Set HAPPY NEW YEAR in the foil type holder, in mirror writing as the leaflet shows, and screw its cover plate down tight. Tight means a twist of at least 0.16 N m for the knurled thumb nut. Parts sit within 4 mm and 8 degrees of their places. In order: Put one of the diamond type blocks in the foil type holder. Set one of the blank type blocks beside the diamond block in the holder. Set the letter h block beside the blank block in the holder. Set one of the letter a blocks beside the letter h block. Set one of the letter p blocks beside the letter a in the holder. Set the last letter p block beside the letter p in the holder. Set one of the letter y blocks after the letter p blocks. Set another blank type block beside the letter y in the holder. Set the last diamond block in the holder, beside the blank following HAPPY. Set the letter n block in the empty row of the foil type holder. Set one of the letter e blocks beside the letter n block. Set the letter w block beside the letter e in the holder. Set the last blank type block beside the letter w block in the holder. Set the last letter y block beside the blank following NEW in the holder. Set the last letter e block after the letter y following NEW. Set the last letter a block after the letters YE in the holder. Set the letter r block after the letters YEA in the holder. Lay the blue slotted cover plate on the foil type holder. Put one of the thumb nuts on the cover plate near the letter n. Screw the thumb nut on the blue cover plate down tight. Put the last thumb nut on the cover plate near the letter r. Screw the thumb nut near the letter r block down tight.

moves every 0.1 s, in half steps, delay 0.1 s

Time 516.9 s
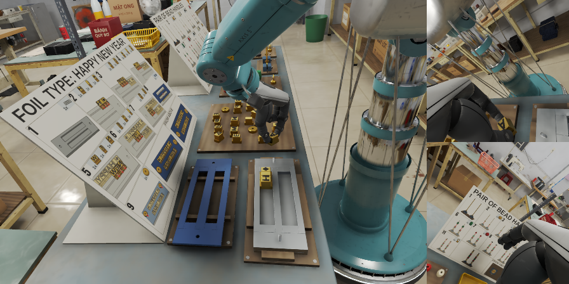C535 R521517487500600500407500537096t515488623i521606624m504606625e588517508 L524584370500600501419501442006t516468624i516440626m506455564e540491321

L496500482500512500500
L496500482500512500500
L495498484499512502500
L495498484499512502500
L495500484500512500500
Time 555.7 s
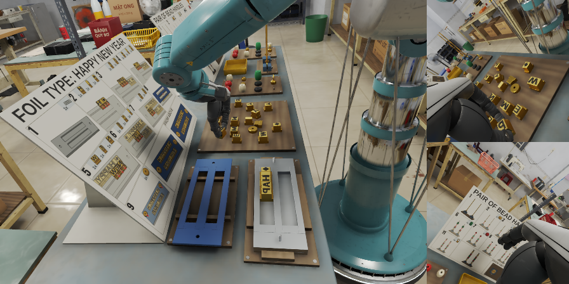C535 R521517487500600500407500537096t515488623i521606624m504606625e588518508 L496584381500600500459500409006t515468624i516440625m507456565e535498332

L503498490500488500500
L506500489500488500500
L506498489500488500500
L504498488500488500500
L504500488500488500500
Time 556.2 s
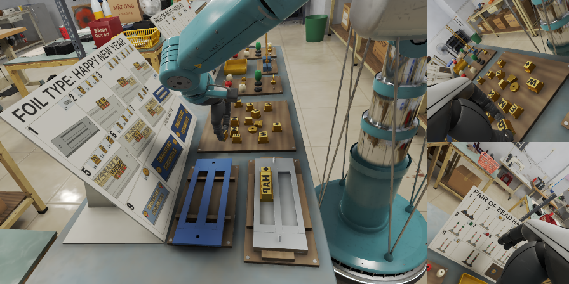C535 R521517487500600500407500537096t515488623i521606624m504606625e588517508 L497584379500600500468500405006t515468624i516440625m507456565e537496328

L504502488500488500500
L503500490500488500500
L503500490500486500500
L504500491500488500500
L504500488500488500500
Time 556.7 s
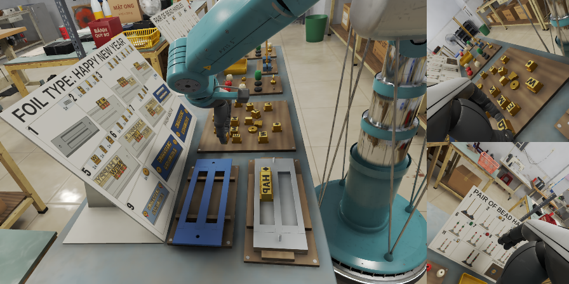C535 R521517487500600500407500537096t515488623i521606624m504606625e588517508 L498584376500600500479500402006t515468624i516440625m507456565e540495324

L505500486502488501500
L507500488500488500500
L506500489500488500500
L506500489501488498500
L504500488500488500500
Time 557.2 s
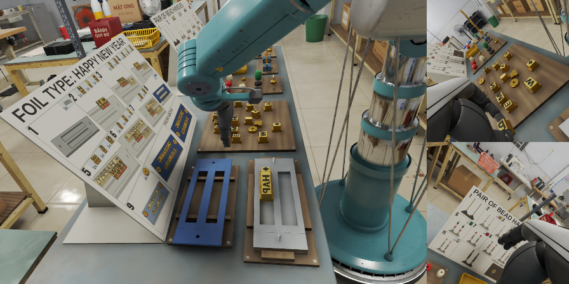C535 R521517487500600500407500537096t515488623i521606624m504606625e588517508 L500584372500600500491500400006t515468624i516440625m507456565e543493319

L503500490500488500500
L503500490500488500500
L502498487500488500500
L505500486500488500500
L506502489500488500500
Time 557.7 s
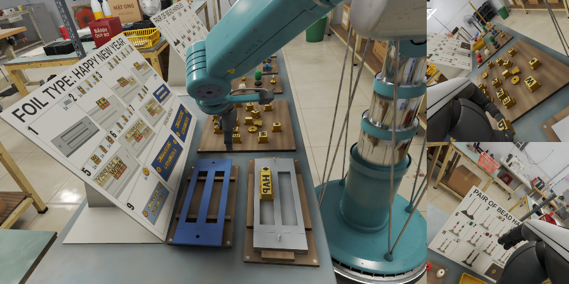C535 R521517487500600500407500537096t515488623i521606624m504606625e588517508 L501584369500600500501500400006t515468624i516440625m507456565e545491317

L504502488500488500500
L504500488500488500500
L504500488500488500500
L504500488500488500500
L504500491500488500500
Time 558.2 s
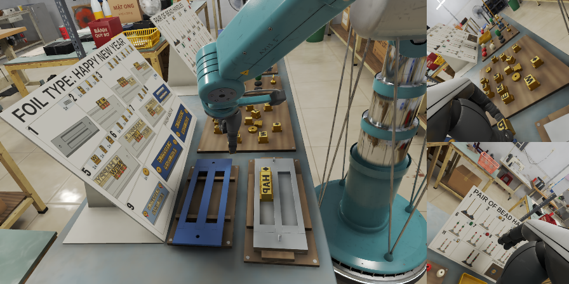C535 R521517487500600500407500537096t515488623i521606624m504606625e588517508 L502584366500600500514500401006t515468624i516440625m507456565e547489314

L506500492500488500500
L506500489500488500500
L505500486500488500500
L504500488500488500500
L503498490500490500500
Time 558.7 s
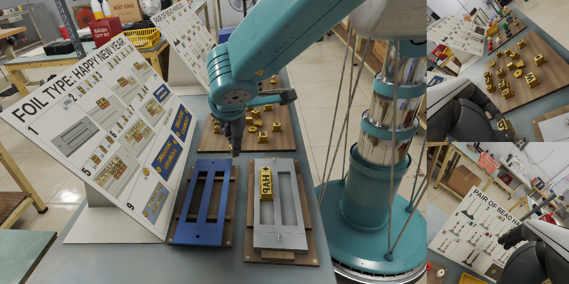C535 R521517487500600500407500537096t515488623i521606624m504606625e588517508 L503584363500600500525500403006t515468624i516440625m507456565e550487311

L500498493502494501500
L502500497500496500500
L501500498
L500500500500498500500
hold
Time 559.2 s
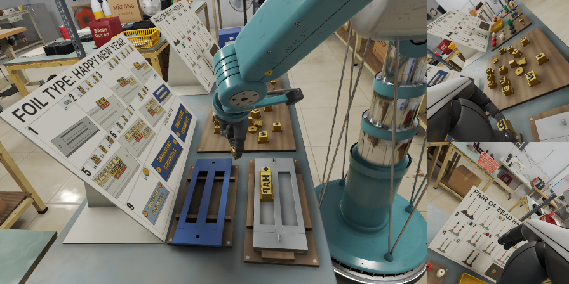C535 R521517487500600500407500537096t515488623i521606624m504606625e588517508 L504584362500600500529500404006t515468624i516440625m507456565e550486310

hold
L500498500
hold
L500500497
L501500496500496500500
L503500492500494500500
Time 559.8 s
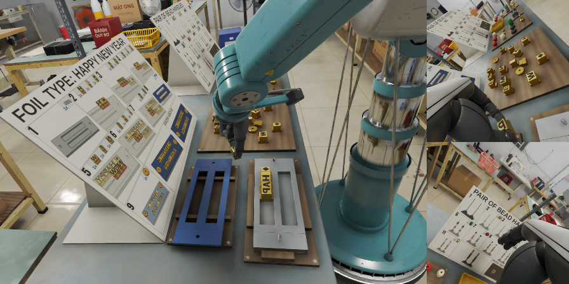C535 R521517487500600500407500537096t515488623i521606624m504606625e588517508 L504584361500600500530500405006t515468624i516440625m507456565e550486310

L504498491500492500500
L503498490500490500500
L503498490500488500500
L503498490500488500500
L504500488500488500500
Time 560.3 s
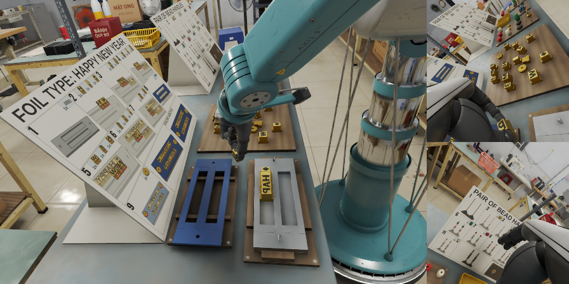C535 R521517487500600500407500537096t515488623i521606624m504606625e588517508 L505584358500600500540500408006t515468624i516440625m507456565e552484308

L504500488500488500500
L504500491500488500500
L504502491500488500500
L506502489500488500500
L504500488500486500500
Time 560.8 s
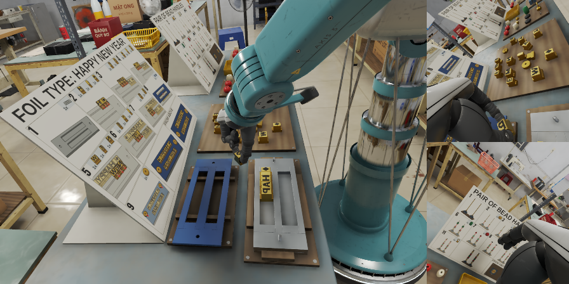C535 R521517487500600500407500537096t515488623i521606624m504606625e588517508 L506584356500600500549500413006t515468624i516440625m507456565e553482307

L504500488500488500500
L506502489500488500500
L503500490500488500500
L504500488500488500500
L504500488500488500500
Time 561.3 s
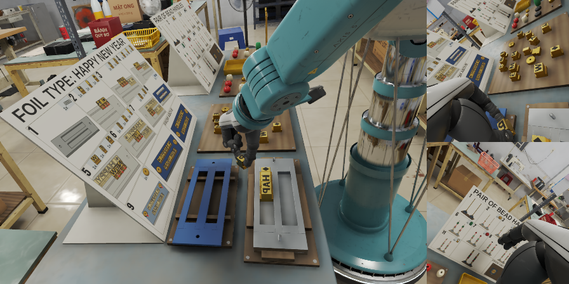C535 R521517487500600500407500537096t515488623i521606624m504606625e588517508 L507584352500600500560500420006t515468624i516440625m507456565e555480306

L506500489500488500500
L506498489500488500500
L507500488500488500500
L506500489500488500500
L504500488499488502500
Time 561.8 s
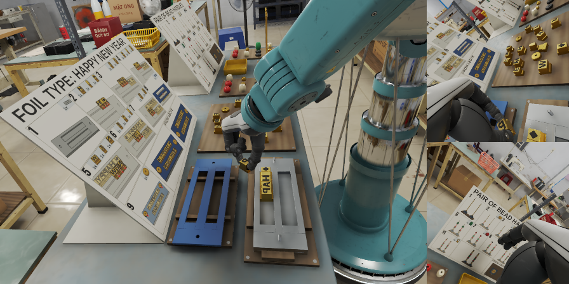C535 R521517487500600500407500537096t515488623i521606624m504606625e588517508 L508584349500600500568500427006t515468624i516440625m507456565e557479304

L503500490499488502500
L504500491500488500500
L504498491500488500500
L504500488500488500500
L504500488500488500500
